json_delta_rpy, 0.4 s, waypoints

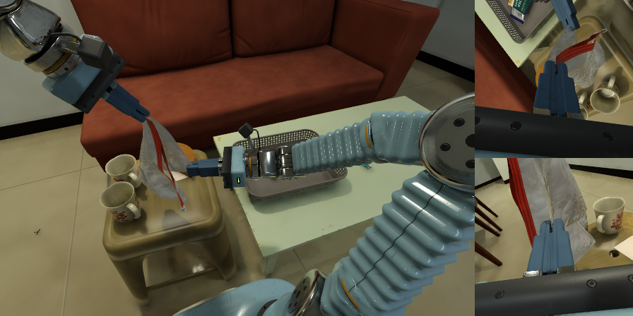R 413 -67 672, 37 92 -9, 92 -38 -11, 2. L 427 6 837, 13 -48 -86, -46 74 -49, 1. Camera 47 -31 1061, 65 -26 -71, -37 -93 0

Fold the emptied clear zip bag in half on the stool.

{"right": {"position": {"x": 0.6, "y": -2.0, "z": 0.4}, "rotation": {"roll": -1.3, "pitch": -0.5, "yaw": 0.0}, "grip": 0.01}, "left": {"position": {"x": -0.1, "y": 2.0, "z": -1.4}, "rotation": {"roll": 1.2, "pitch": -0.9, "yaw": -2.5}, "grip": 0.00}}
